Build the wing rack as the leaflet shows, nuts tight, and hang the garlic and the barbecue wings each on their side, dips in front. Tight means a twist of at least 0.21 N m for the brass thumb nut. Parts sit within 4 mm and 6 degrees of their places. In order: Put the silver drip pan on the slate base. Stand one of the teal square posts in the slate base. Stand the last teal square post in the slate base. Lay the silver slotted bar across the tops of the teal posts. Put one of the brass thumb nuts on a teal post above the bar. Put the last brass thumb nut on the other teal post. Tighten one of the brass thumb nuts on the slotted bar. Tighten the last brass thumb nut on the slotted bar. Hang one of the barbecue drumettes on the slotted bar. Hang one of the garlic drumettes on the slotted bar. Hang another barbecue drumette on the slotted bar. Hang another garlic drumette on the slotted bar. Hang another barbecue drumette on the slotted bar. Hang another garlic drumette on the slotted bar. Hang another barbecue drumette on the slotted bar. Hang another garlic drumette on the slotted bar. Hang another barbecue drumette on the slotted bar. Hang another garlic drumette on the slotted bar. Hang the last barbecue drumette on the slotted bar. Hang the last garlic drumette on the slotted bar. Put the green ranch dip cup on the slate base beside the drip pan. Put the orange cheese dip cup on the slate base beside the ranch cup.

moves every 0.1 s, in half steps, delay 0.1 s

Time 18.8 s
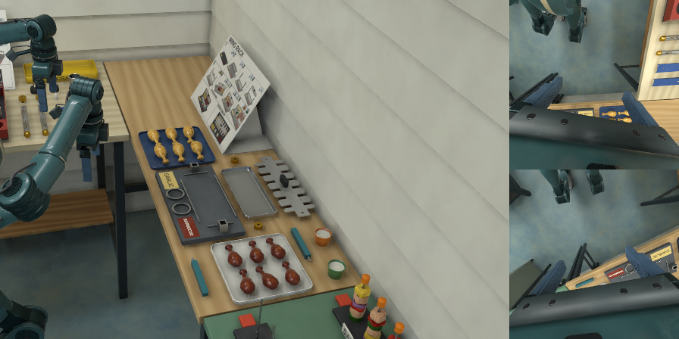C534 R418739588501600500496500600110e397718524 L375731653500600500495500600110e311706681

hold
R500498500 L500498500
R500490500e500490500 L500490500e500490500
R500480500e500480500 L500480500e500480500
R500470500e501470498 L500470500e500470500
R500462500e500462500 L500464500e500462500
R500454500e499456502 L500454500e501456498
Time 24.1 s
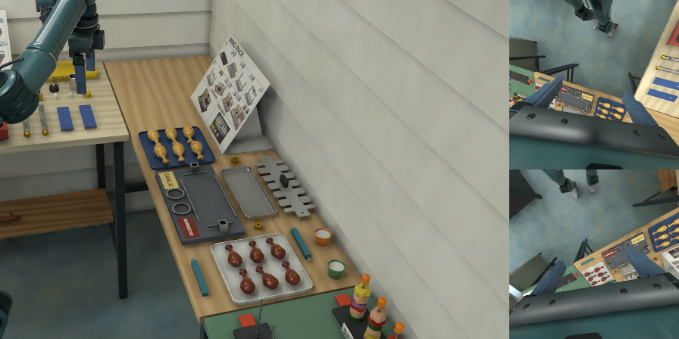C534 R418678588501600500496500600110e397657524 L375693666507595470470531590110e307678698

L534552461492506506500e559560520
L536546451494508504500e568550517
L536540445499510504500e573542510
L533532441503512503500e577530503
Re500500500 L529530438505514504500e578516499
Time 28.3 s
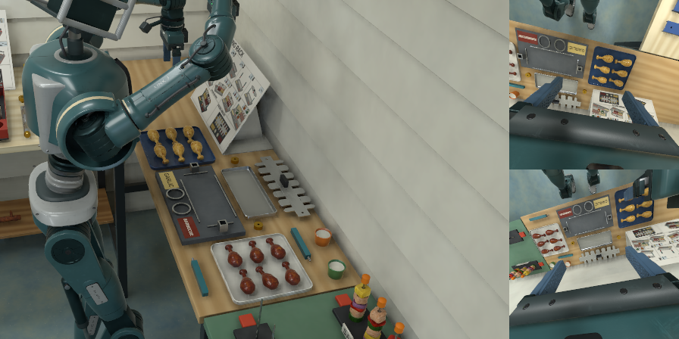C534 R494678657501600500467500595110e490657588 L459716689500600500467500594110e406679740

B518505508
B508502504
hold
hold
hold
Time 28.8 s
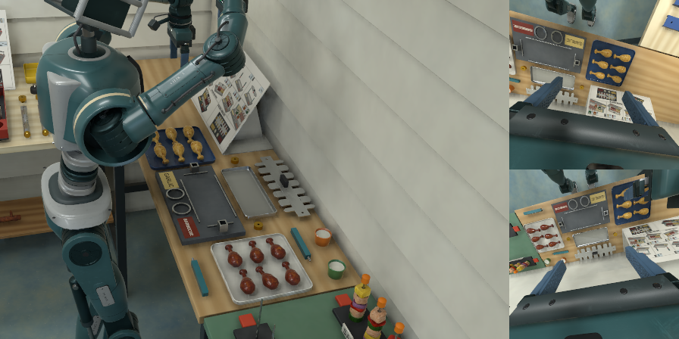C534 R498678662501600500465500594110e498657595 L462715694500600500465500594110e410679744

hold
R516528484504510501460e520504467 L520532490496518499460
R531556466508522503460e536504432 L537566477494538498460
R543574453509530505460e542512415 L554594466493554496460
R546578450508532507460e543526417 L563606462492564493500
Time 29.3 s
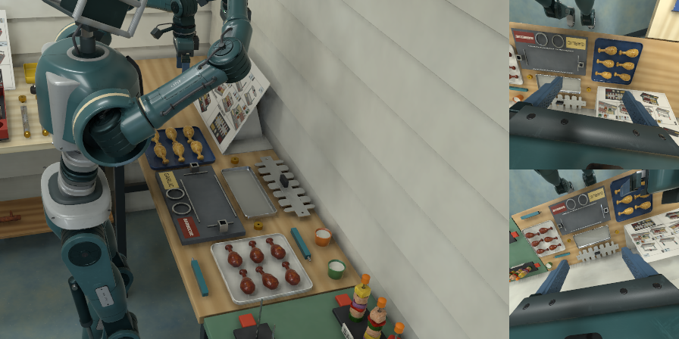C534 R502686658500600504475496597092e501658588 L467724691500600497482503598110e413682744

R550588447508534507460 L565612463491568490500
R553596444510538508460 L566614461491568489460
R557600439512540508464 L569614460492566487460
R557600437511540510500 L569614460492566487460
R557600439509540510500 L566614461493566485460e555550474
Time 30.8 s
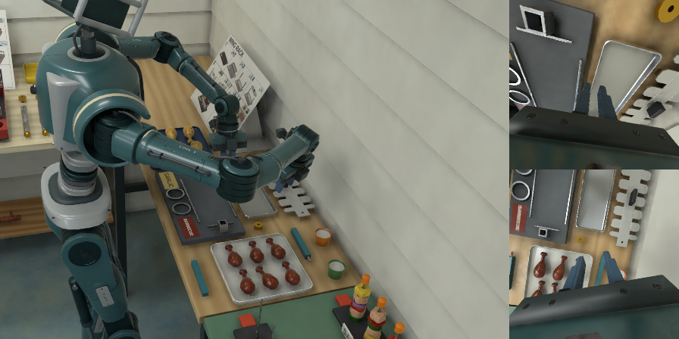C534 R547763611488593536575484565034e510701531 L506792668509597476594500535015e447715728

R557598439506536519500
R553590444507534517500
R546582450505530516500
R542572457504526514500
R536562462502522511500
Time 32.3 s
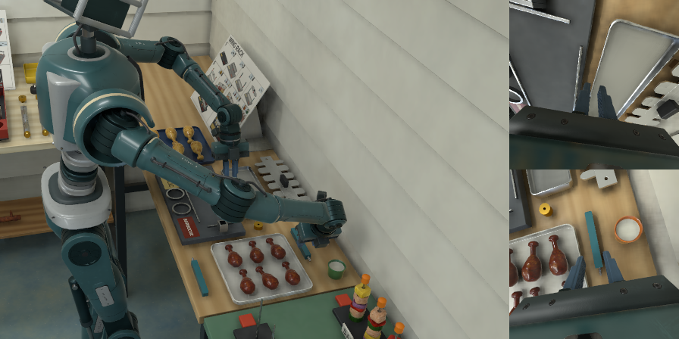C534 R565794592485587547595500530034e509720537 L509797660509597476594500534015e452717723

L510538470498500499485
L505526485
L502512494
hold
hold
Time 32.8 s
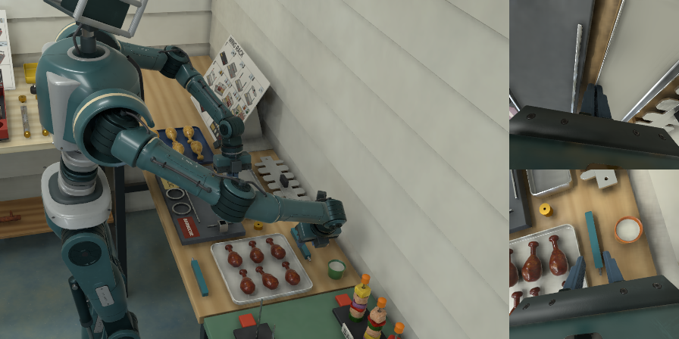C534 R565793592485587547595500530034e509720537 L511803654509596475594500534003e456722716

hold
L498498499
L495466496
L486428491
L463402479e494446530
L432402464
L405436451
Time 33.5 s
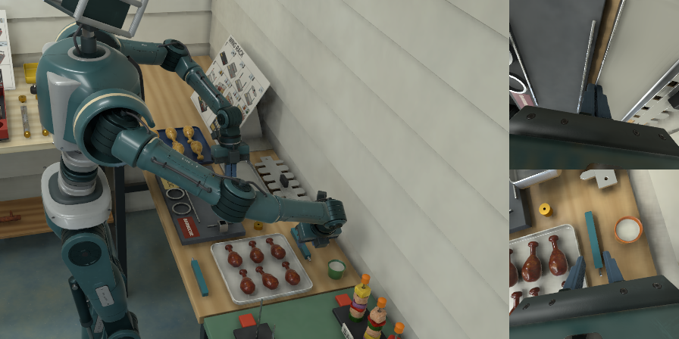C534 R565794592485587547595500530034e509720537 L507791652509596475594500534003e455716720

L389478441
L395514443
L416526455500500500500
L452520473e504518489
L482506490e504502495
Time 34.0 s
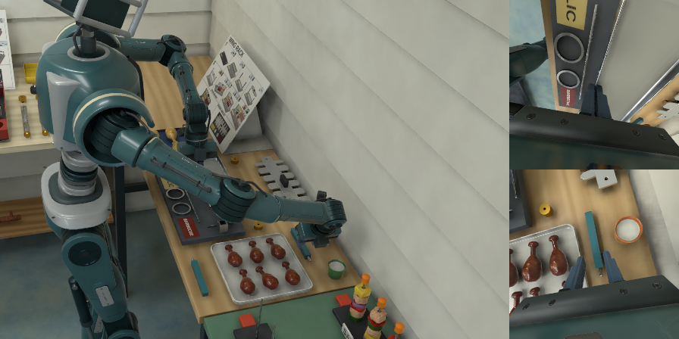C534 R565794592485587547595500530034e509720537 L482786639509596475594500534003e453716722

Le503496499
hold
L500500500
hold
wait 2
L499522502501500496500
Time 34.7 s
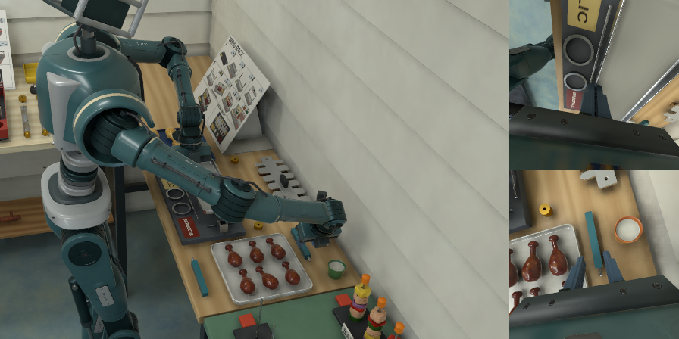C534 R565794592485587547595500530034e509720537 L479787637508596475594501534003e454717721

L499544502
L497542501
L499526502501500498500
L500518500
L502516501
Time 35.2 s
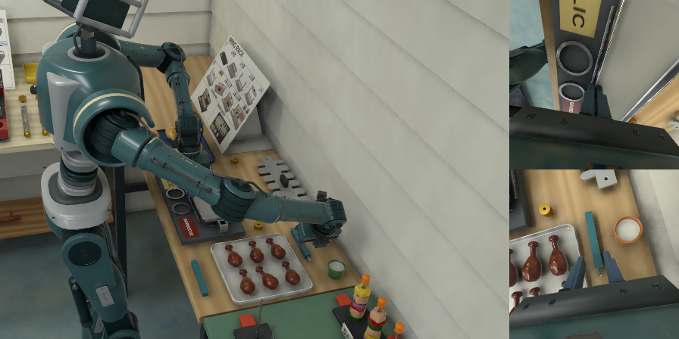C534 R565794592485587547595500530034e509720537 L479795638510596476594499534003e453721720

L500512500
L500510500
L500506500
hold
hold
L502506501500500500514
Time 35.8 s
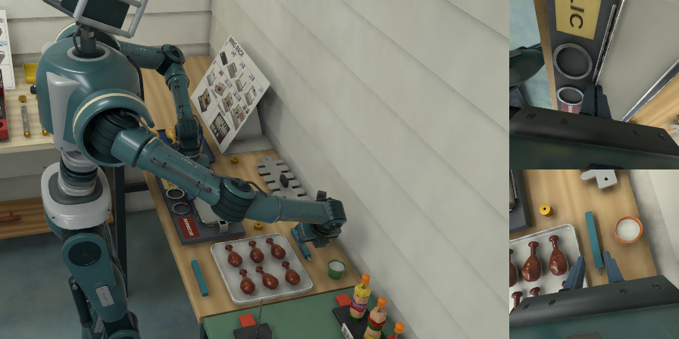C534 R565794592485587547595500530034e509720537 L479798638510596476594499534003e453723720

hold
hold
hold
hold
hold
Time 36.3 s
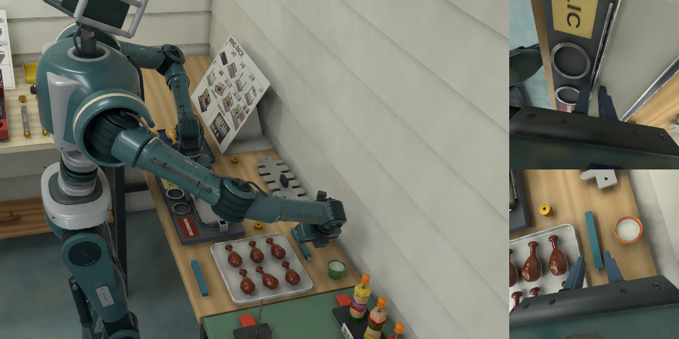C534 R565794592485587547595500530034e509720537 L480798638510596476594498534016e453723720

L494490498500504500518
L493462496499514497500
L499448478496538486500
L503458453494570475500e522468491
L507472430493590464500e534470474
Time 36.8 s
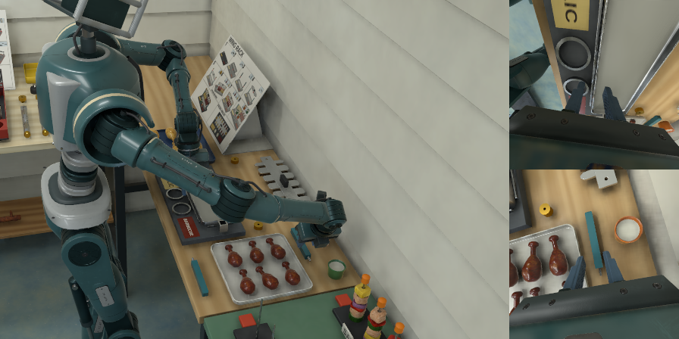C534 R565794592485587547595500530034e509720537 L479791635512595472599493515034e453719721

L511478424493598458500e536474468
L509482423493598451500e536476464
L507488424495594447500
L507494424495592446500
L509500423498590442500
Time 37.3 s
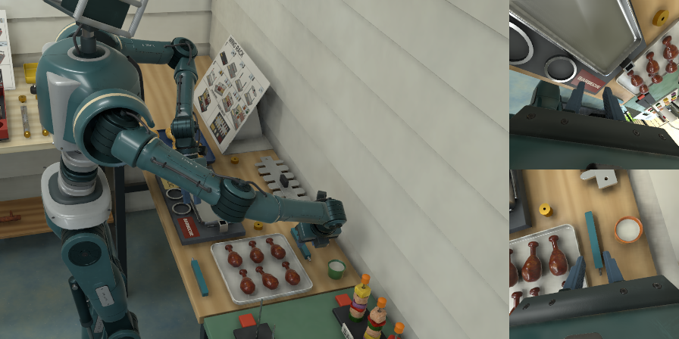C534 R565794592485587547595500530034e509720537 L481786615518587453564454439034e463713712

L509508423500588437500
L509512425499586434500
L508516427500582430500
L507520429502578427500
L507524430502576425500
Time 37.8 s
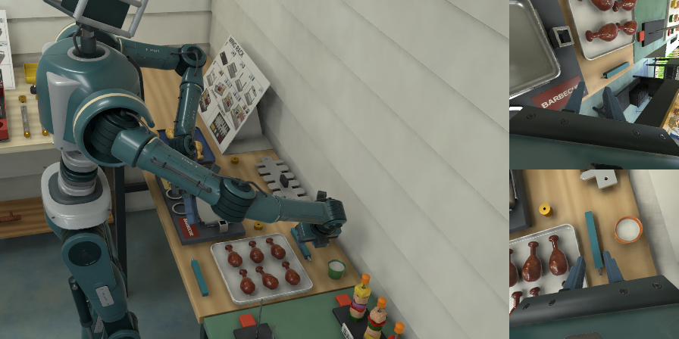C534 R565794592485587547595500530034e509720537 L483789595522574437471443423034e471711697

L509524431503572423500
L508526433504568419500
L505526434504562419500
L504522451504546438500
L503510478502522469500
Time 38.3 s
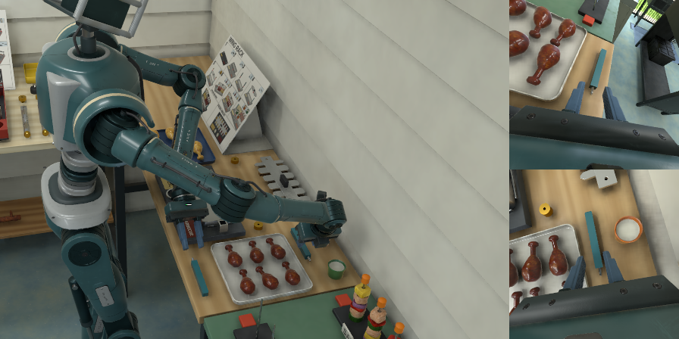C534 R565794592485587547595500530034e509720537 L485796577526559424407493463034e472722684

hold
hold
L500500500
hold
hold
R499516515 L503516484
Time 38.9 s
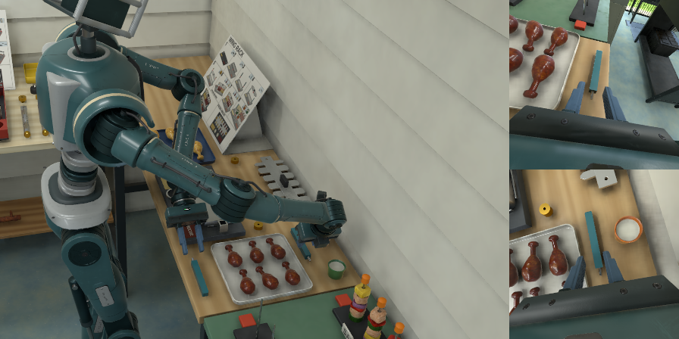C534 R565794592485587547595500530034e509720537 L485797576526557422405500468034e471725682

R497532527 L507530468500502500500
R494542530 L509534461
R494540523500502500477 L512528466500500500477
R495526513 L507516479
R498510506 L503506491
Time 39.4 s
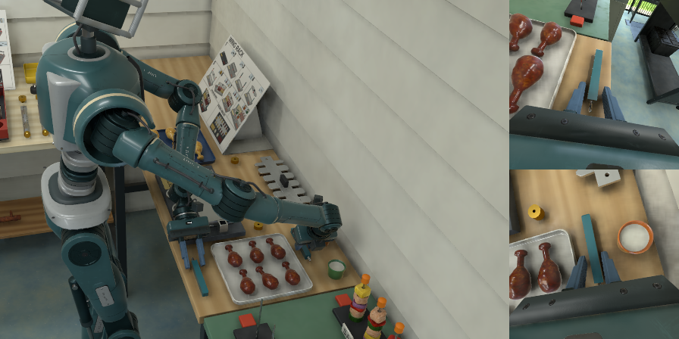C534 R564802598485587548595500530023e509724543 L487803568526557422405500469027e470730674

R499502502 L501502498
hold
hold
R500496500499500502500 L500496500
R496470501499504504500 L501466504499496504500
R489440502499514508500 L499430515497490514500
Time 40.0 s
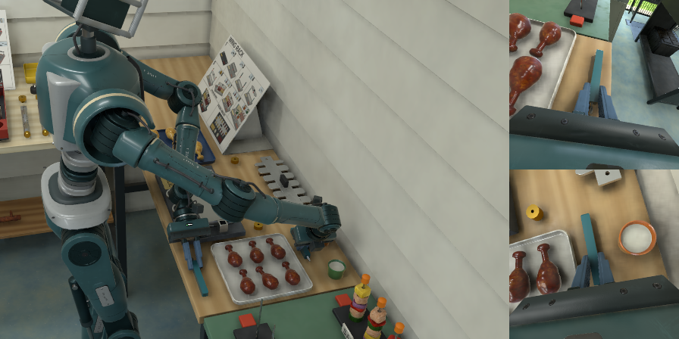C534 R564802598485587547596501529015e509725544 L488803568526558422405500468016e470730673

R471432505499544527500e498458444 L497406541492472537500
R453438509500572549500e489462439 L493398565488454561500
R444444510498584561500e483468439 L494396580485444575500
R440446509497584564500e481472443 L492398586484440577500
R437450510496584568500e478472446 L491408596483438575500
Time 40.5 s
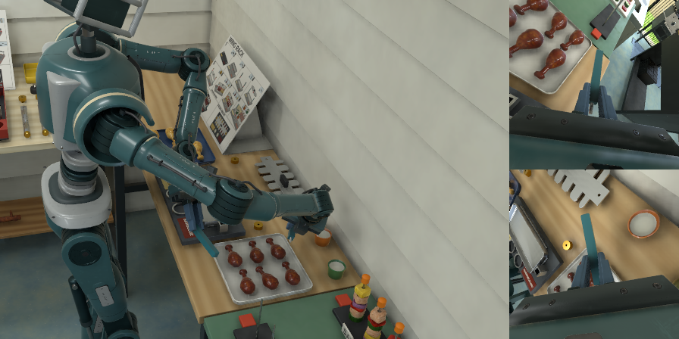C534 R553786600482581555591535478015e507715530 L487778582525563426433457440016e474710686

R437452510495582570500e480474453 L489422606484436573500e461440609
R435456512494580574500 L490440617486436571500
R433460511493576576500 L489456625486434571500
R428466512493574578500 L489474631486432571500
R428470512490572579500 L490490636487430569500e412456597
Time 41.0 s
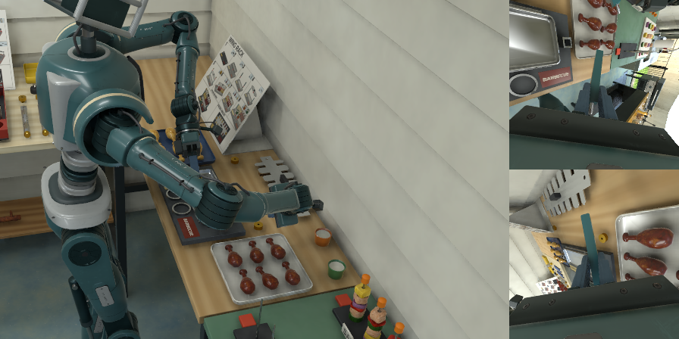C534 R536774603476570567517571432015e501709517 L484761612523570433514429431016e463692714

R427476511489570581500 L489500638488428568500
R427482511489566583500 L489506638488428566500
R422486512487564587500 L490510636487426563500e382508578
R424488512487560587500 L489512638489424562500e377524570
R427492511487556587500 L486516639489424562500e378534555
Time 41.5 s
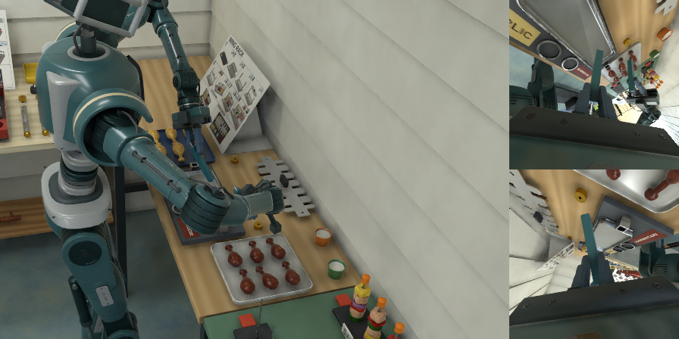C534 R516769606472558577429541443015e494705508 L481761647522576439585455474016e437685736

R434494509488548578500 L488518635490424560500e390530538
R458498505491530550500 L488522621490430554500e409524524
Re500494500 L491518601492442542500e432516513
L496512562496464524500e459510507
Le487504502
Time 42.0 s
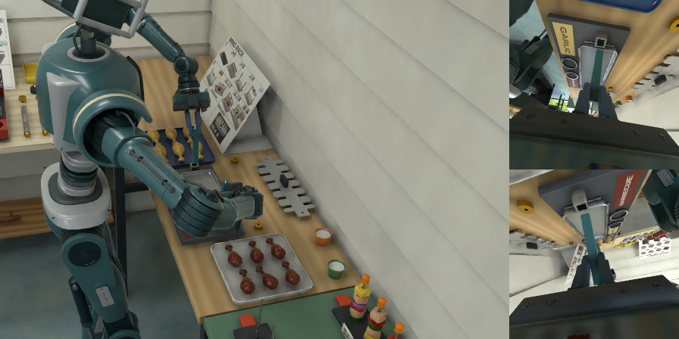C534 R505768608471550581406500466015e491705504 L478765677520581445595498532016e411691746

L501504504501498503500
hold
hold
hold
hold
R501508496503500499500 L499504502
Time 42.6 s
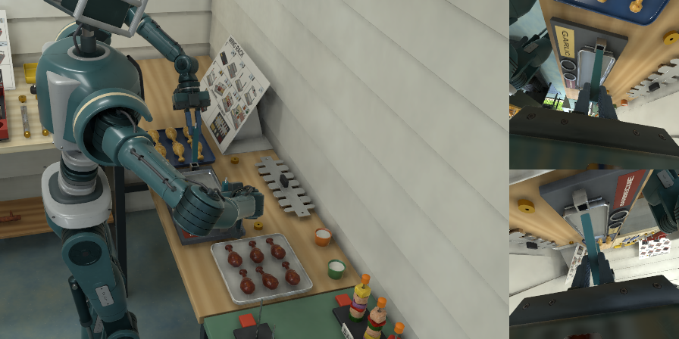C534 R505768608470550581406500466015e491704505 L478766679519582446594500534016e409692746

R502516494 L499510504500498500500
R501518498 L499514502
R501514504 L503512499
R499512508 L504510495
R497512509 L503510492
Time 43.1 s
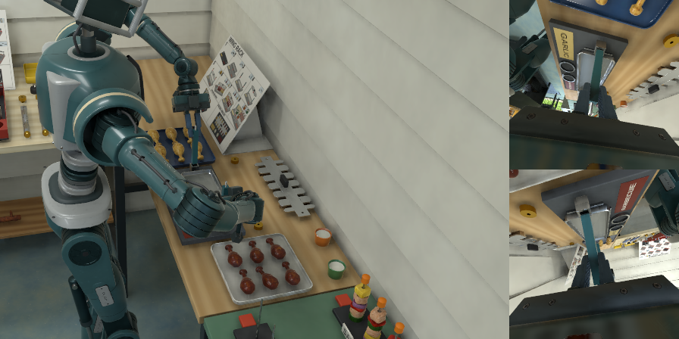C534 R505772607471550582406501466015e491706505 L478768679520582446594500535016e410693746

R499512504501502498500 L501512496
R498514499 L499514502
R501510498 L499510502
hold
hold
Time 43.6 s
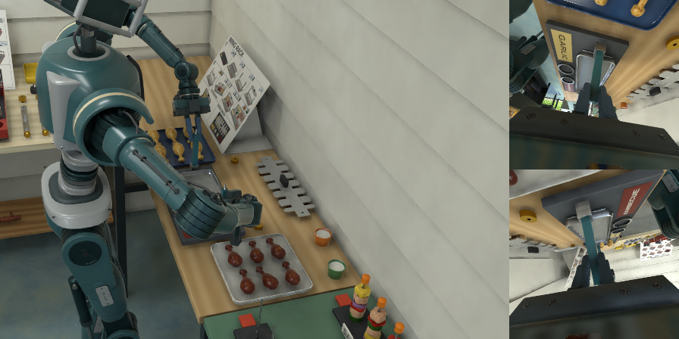C534 R505775608472550582406502467015e492707506 L478771678520582446594500535016e411694746

hold
R500510500 L500512500
R500522500 L500522500
R500522500 L500524500
R500516500 L500516500
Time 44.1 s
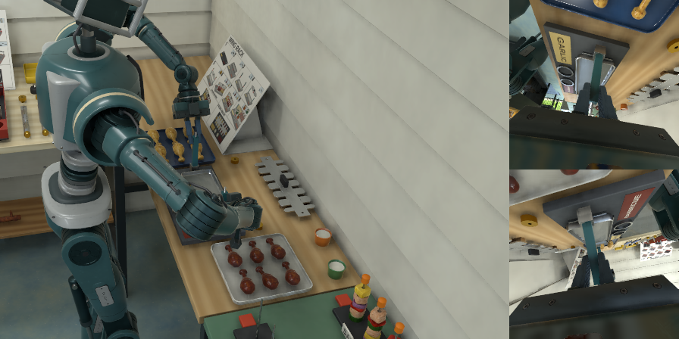C534 R505778608472550582406502466015e492708507 L478774678520582446594500535016e412695746

R500508500
R500506500500500500517 L500504500500500500516
hold
hold
hold
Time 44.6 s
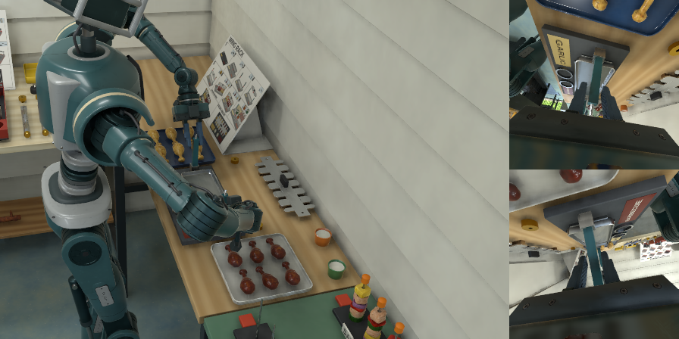C534 R505779608471549582406502466030e493710508 L478776678520582446594500535031e413696746

hold
hold
R501498498 L499494504500500500532
R505490487 L494470517
R509484473 L490440528501496503500
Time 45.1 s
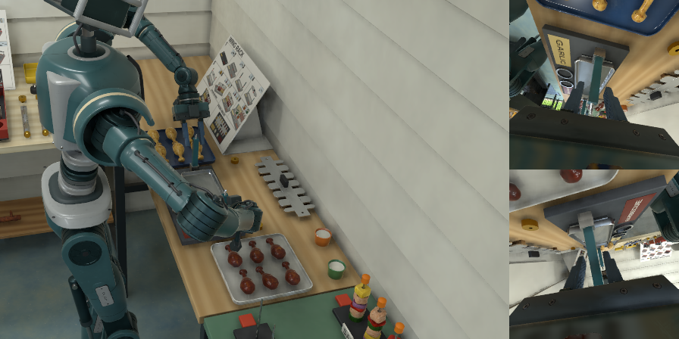C534 R505779608471549582406502466032e493709508 L478775679520582446594500535042e413695746

R512480466 L499408521506474508500
R511480468 L518394502510452514500e489448496
R509488480 L562426485512440515500
L599478475512438515500
R502500501 L620524471511436512500
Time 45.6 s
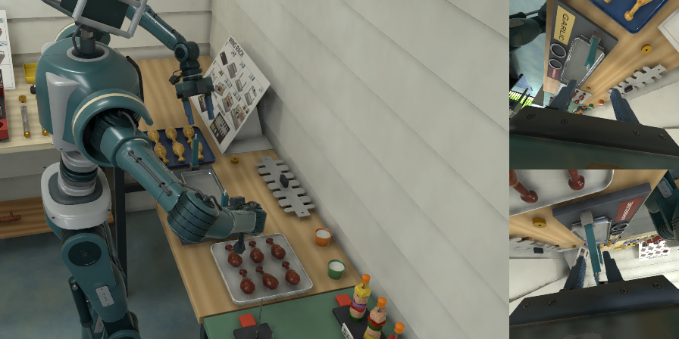C534 R508775601472550582406502466032e489707503 L485755680528588461576504565064e409686746

L619550473508434507500
L615564474507434504500
L612570475506434500500
L613572477505434498500e614540420
L611572479503434492500e601550414
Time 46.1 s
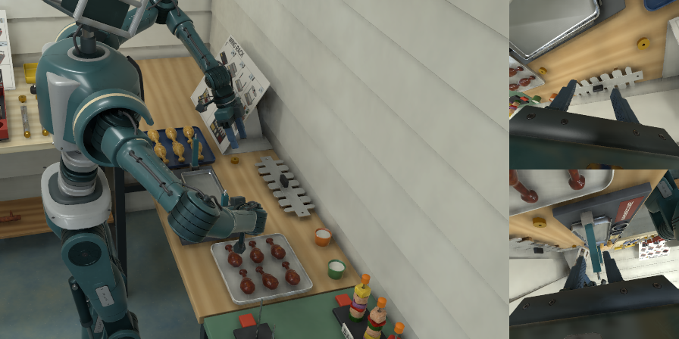C534 R508775601471550582406502466032e489707503 L516769674538592488527501596064e446683730

L610572480503434491500e588560409
L606572479502436488500e577572404
L596564480500442487500
L575554483500452487500
L542530493501472492500
